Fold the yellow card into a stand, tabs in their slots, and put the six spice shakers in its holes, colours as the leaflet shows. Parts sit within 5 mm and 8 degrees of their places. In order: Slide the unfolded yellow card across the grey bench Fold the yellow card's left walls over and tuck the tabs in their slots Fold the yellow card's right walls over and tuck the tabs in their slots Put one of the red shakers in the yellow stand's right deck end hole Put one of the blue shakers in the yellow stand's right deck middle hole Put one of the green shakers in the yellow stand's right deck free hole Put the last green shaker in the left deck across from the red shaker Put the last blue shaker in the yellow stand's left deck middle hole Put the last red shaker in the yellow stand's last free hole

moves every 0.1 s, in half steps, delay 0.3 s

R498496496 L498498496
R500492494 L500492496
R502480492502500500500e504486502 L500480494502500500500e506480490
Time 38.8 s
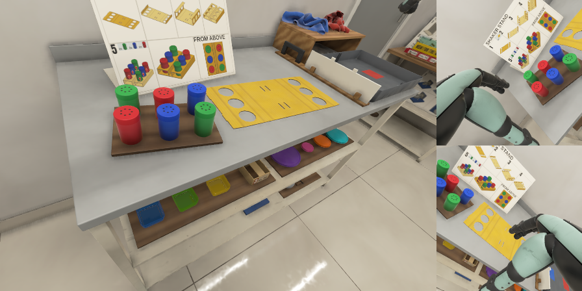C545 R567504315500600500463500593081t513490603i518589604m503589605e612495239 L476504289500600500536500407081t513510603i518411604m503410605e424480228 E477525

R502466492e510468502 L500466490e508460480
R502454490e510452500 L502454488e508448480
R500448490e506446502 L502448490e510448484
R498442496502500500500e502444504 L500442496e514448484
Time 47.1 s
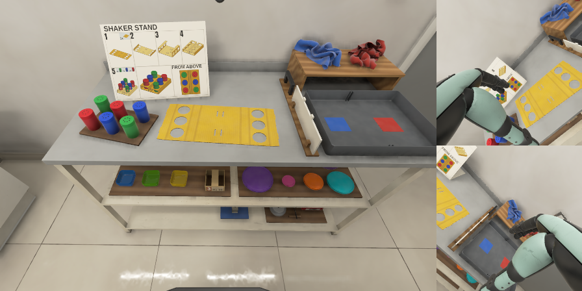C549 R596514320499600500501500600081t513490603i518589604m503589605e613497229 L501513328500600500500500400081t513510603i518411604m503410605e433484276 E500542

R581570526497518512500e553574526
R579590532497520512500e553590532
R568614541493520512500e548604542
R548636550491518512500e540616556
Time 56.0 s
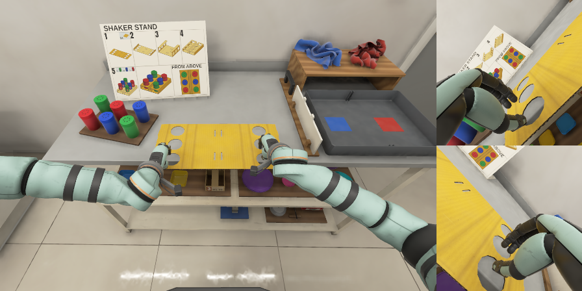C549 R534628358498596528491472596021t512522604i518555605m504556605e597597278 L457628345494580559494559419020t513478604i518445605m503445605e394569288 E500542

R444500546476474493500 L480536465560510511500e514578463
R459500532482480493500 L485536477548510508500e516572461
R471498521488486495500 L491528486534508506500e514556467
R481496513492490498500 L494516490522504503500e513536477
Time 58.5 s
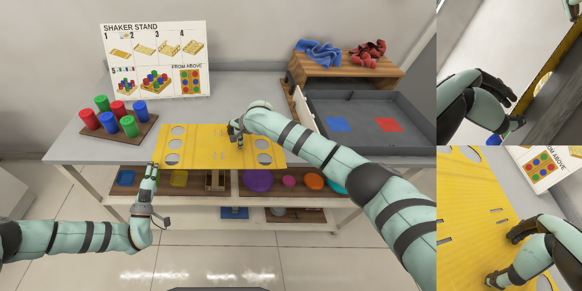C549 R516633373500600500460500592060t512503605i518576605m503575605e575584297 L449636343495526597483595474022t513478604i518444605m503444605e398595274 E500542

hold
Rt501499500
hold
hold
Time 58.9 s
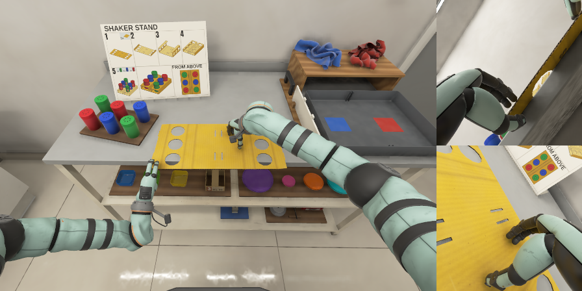C549 R516633374500600500460500592060t512503605i518576605m503576605e575584298 L449636344495526597483595474022t513478604i518444605m503444605e399595275 E500542

Rm501500502
hold
L502498500
Rt501499500
R502512496m500501501
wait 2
Lt500496500i500504500m500505500
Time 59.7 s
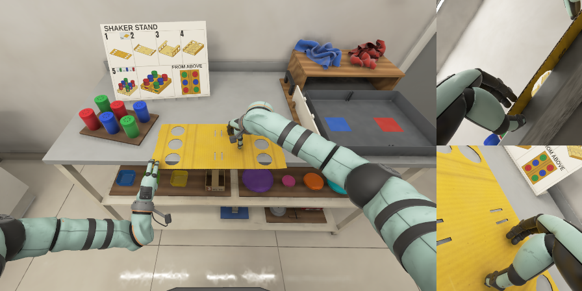C549 R516633374500600501460499592060t512503604i518576605m503575605e575585298 L449636345495526597483595474022t513478604i518444605m503444605e399595275 E500542

Rt502499500 L502498500
Li500504500m500505500
Rm501502501 Lt500497500i500505500m500505500
Lt500497500m500505500
Lt500497500i500505500m500505500
Rm500502501 Lt500497500i500505500m500505500
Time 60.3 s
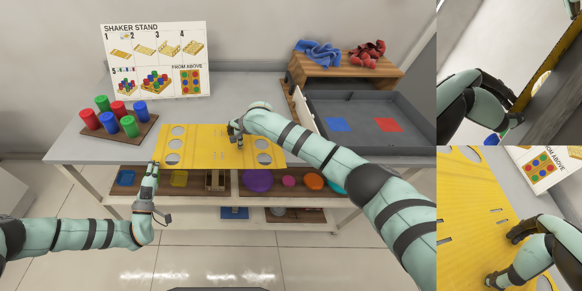C549 R516633374500600501460499592060t512503604i518576605m503575605e575585298 L449636345495526597483595474013t513474604i518448605m503449605e399595275 E500542

Lt500497500i500505500m500505500
Lt500497501i500500499m500504500
L500498502500498502500t500497500i500499499m500500499
L502494502499498514500t500496500
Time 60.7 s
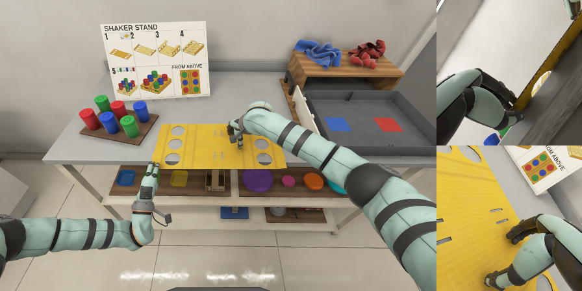C549 R516633374500600501460499592060t513503604i518576605m504576605e575585298 L449636345495525597483595474004t513471604i518453606m503455606e399595275 E500542

L502486500497500528500t499495500
L504474500496500540500t499497500
L508468500498500552500t501486494i499509497m500505498e487446531
L512466503497502556500t504472484i498519491m501511495e490440536
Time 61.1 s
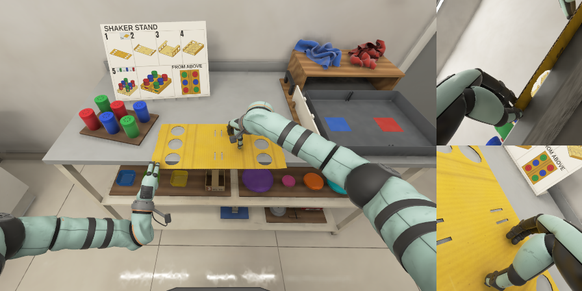C549 R516633374500600501460500592060t513503604i518576605m504575605e575585298 L449635345492525596473593473002t513467605i518452605m503455605e398593277 E500542

L514466503497502556500t506463474i498526485m501514492e492440534
L518464501497500556500e497442532
Rm500503502 L522464501497500558500t505463474e502440534
L524464501495500558500e507440532
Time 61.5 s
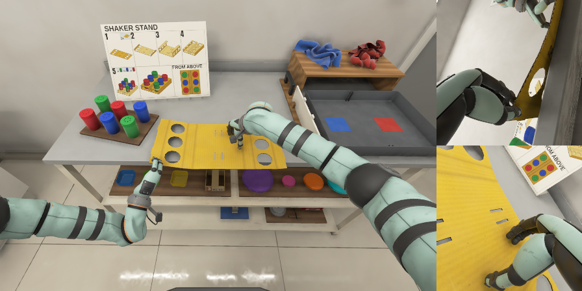C549 R516633374500600501460499592060t512503604i518576605m503575605e575585298 L451628345483520596439574474000t514465604i519454604m504457604e396581284 E500542

L526468501495500556500e511442533
L528470503495500556500e519446533
R502512498m501503501 L532474503495500556500e525450533
L536476502495500556500e531452533
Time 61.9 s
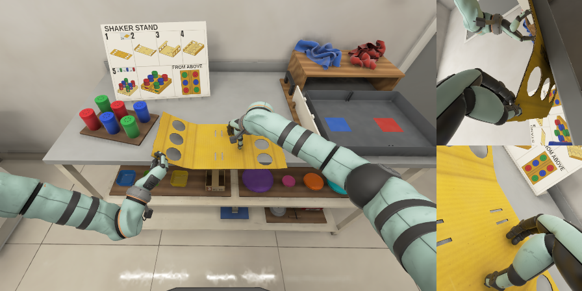C549 R516633374500600501460499592061t513503604i518576605m503575605e575585298 L454620345476511596413542473000t514465604i518454604m504458604e397568290 E500542

L538478502495500558500e537454534
L542478502495498558500e544456534
L546478502495498556500
Rt501500500 L550480502495500556500
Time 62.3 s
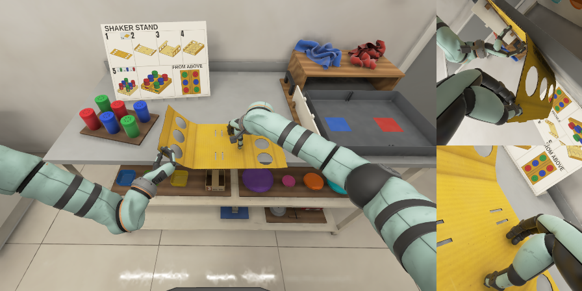C549 R516633374500600501461499592061t513502604i518576605m503576605e576585298 L461614345474500596404501474000t515465604i517455604m504459604e403556297 E500542

L552482502495500558500t502463474m501510495e563468531
L552488504495498558500e573468531
Rt501501500 L552492504495498556500e577474527
L552496504497498556500e579482524
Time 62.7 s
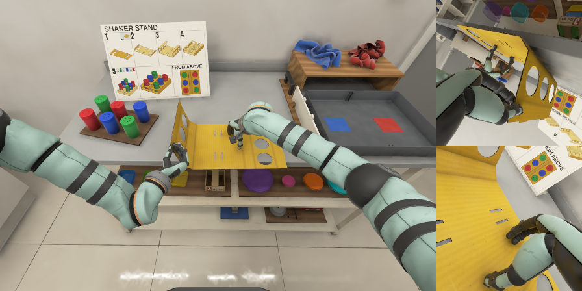C549 R516633374500600501461499592061t513502604i518576605m504576605e575585298 L470610345476489596412460474000t516465604i517455604m503460603e414548303 E500542

Rt500501500 L552500504497498556500e583486520
L552504504495498556500t500463474m502507495e587486516
L552508506495498556500e590492510
L548512506495498556500e584498506
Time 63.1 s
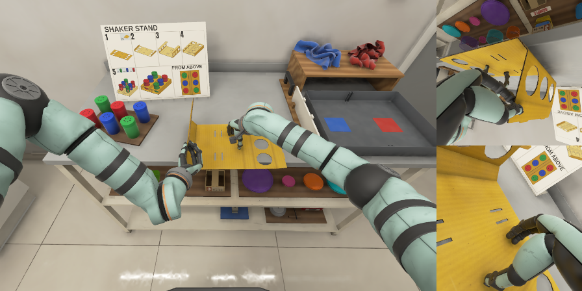C549 R515634374500600501461499592061t513503604i518576605m504576605e575585298 L481609345482480596437427473000t517465604i517455604m502461603e431543308 E500542

L544516506497500556500e584502500
L540520506497500556500
L536520504497498556500t498464474m501507496e562524495
Rt499500500 L530520501497498556500e530550497
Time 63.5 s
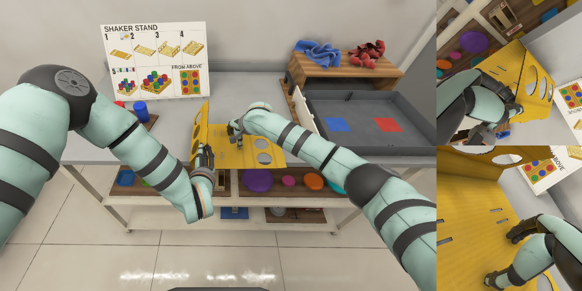C549 R515633374500600501461499592060t514503604i518576605m504577605e575585298 L492611345492475596474407474000t518464604i517455604m503461603e449542308 E500542

Rm500501501 L524520501497500556500e510566496
Rt498500501 L514516501497500556500t497464475i499525486e496568496
Rm500501501 L504512498497500556500e490566494
L500510500499500556500t495465475i499526484m501504497e498554492
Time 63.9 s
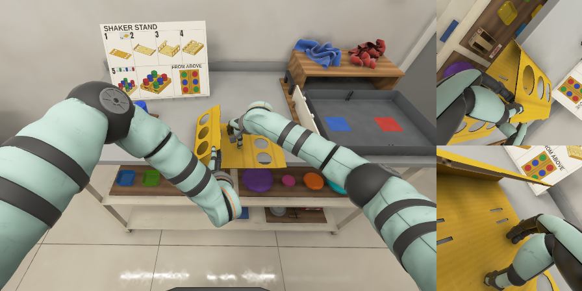C549 R515633374500600501461499592060t514503604i518576605m504577605e575585298 L499616345503475597515405474000t518464603i517454604m503462602e458551307 E500542

Rt498499500 L498510500499500556500e514536493
Rt499502500i500497500m500499500 L496508498499500558500t494466475i499527483m501502499e510538492
Rt499509500i500492501m500496500 L496508498499500558500e510534490
Rt500516499i500488500m500494500 L494506498499500556500t493466475m501501500
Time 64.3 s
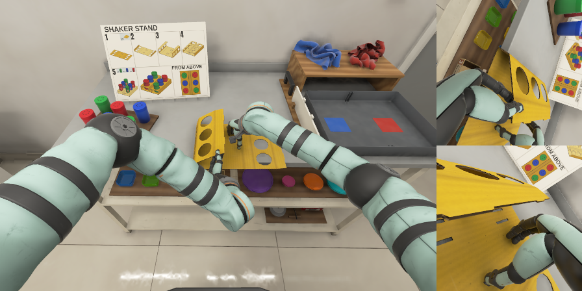C549 R515633374500600500461500592060t514504605i518576605m503577605e575585298 L501619346513479597553419475000t519463603i516453605m503464601e458562305 E500542

Ri500491500m500493500 L492508498499500556500m500500501
Rt500512499i500494500m500495500 L492510498499500556500
Rt500506500i500501500m500498500 L492512498499500558500
Rt500502500i500503500m500501500 L490514498497500558500
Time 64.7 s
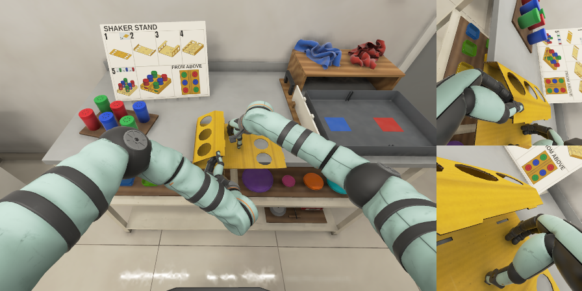C549 R515633374500600500460500592050t513508605i518568605m503573605e574584298 L500621345521487597583449475000t520463603i516453605m504464602e461567303 E500542

Rt500499500i500504500m500502500 L490516496497502556500t491466475i499526484m500501499
Rt499498500i500505500 L492518496499502556500
Rt499497500m500503500 L492518496499502556500e505532486
Rt499496500i500506500 L490516494498502550500e493534488
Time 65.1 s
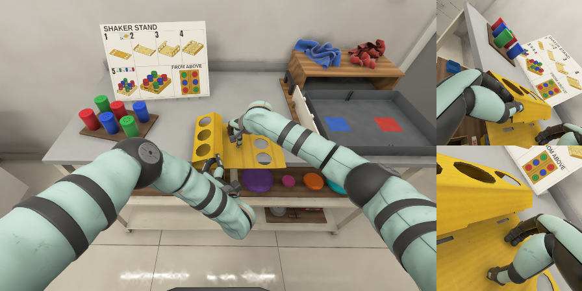C549 R515633373500600500460500592047t514510605i518568605m503572605e574584298 L499625345525497597596488475000t520462603i516453605m504463603e465572301 E500542

L490516494498500544500e486534489
Rt499496500 L492512494498500534500e482530491
Rt499496500i500507501 L494508496497502524500e482522495
L496502496497502514500e486510497
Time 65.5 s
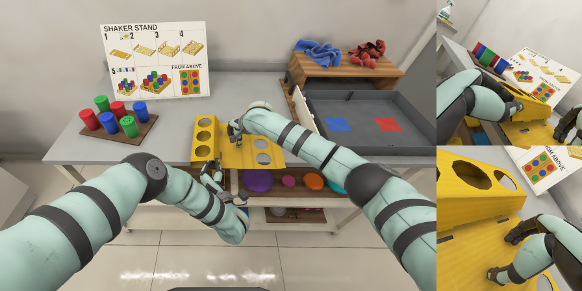C549 R515633373499600500460499592049t514509605i518568605m503574605e575585298 L498630345524506597594524476000t520462603i516454605m504462603e465579297 E500542

hold
Ri500507500 L498496496500502502500
hold
hold
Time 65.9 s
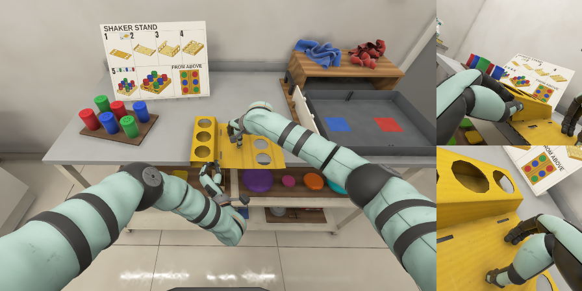C549 R515633374499600501460499592053t513506605i518568605m503575605e575585298 L497631345523509597591534475000t520462603i516454605m504462603e462583297 E500542

L496494496
L496492496500502504500e486502503
Rt500498500 L494492496499502522500e476512499
L492492498498502538500e472516497
L494494496498502536500e478514497
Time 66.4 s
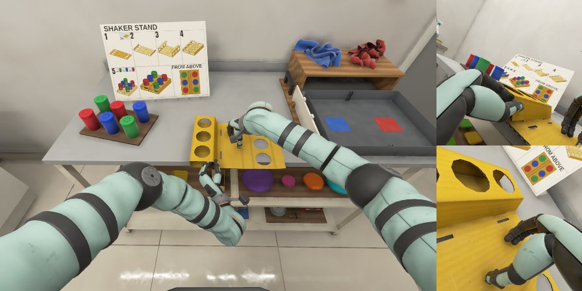C549 R515633373499600501460499592053t513505605i518568605m503575605e575585298 L497630345523509597590535475000t520462603i516454605m504462603e461583297 E500542

Rt500499500i499508501m500501501 L498498496499500526500
Ri499510501 L500498496497500516500t489468477i499526484m500503498e492506500
Ri499511500m500501500 L500496496498502506500
R502516498496500496500i499513500
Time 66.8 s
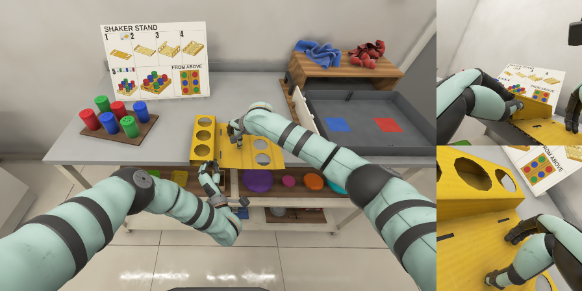C549 R515633374499600501460498592055t513504605i518568605m503575605e575585298 L497631346520513597580555476000t522461602i516454604m504462603e458586296 E500542

Ri499514499
Ri499515499
Ri499515499
Ri499515498 L498496496
